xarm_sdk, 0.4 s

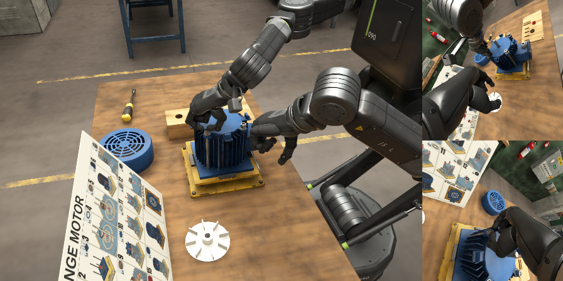R 606 105 189, -5 -11 -99, 92 -39 0, 0, tips 18 37 104, 18 60 107, 7 43 71, -10 40 64, -21 40 58. L 495 283 243, 0 0 -100, -57 82 0, 22, tips 15 -21 124, 15 -72 125, 6 -44 74, -10 -40 66, -21 -39 59. Base. Camera 720 756 702, -15 -76 -64, -98 20 -1
right.set_servo_cartesian([605.7, 104.9, 189.2, -179.9, 7.1, 67.0])
right.set_gripper_position(0)
right.move_thumb(17.5, 37.2, 103.6)
right.move_index(18.3, 60.0, 106.5)
right.move_middle(6.6, 43.3, 70.6)
right.move_ring(-9.6, 40.2, 64.3)
right.move_little(-21.1, 39.8, 57.9)
left.set_servo_cartesian([495.1, 283.3, 242.6, -179.9, 0.1, -145.3])
left.set_gripper_position(195)
left.move_thumb(15.1, -21.1, 124.5)
left.move_index(15.4, -72.3, 125.2)
left.move_middle(6.4, -43.9, 74.4)
left.move_ring(-9.7, -40.0, 66.3)
left.move_little(-21.4, -39.0, 59.4)
base.move(0.0, 0.0, 0.0)

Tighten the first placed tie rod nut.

right.set_servo_cartesian([605.4, 105.1, 194.6, -180.0, 7.1, 67.1])
right.set_gripper_position(99)
right.move_thumb(17.5, 28.1, 106.7)
right.move_index(17.7, 64.5, 107.3)
right.move_middle(6.6, 43.3, 73.5)
right.move_ring(-9.8, 40.7, 65.3)
right.move_little(-21.0, 39.3, 59.3)
left.set_servo_cartesian([494.3, 283.6, 242.9, -179.9, 0.1, -145.3])
left.set_gripper_position(194)
left.move_thumb(15.1, -21.2, 124.5)
left.move_index(15.3, -73.0, 125.2)
left.move_middle(6.3, -43.9, 74.5)
left.move_ring(-9.7, -40.4, 65.8)
left.move_little(-20.9, -38.8, 59.5)
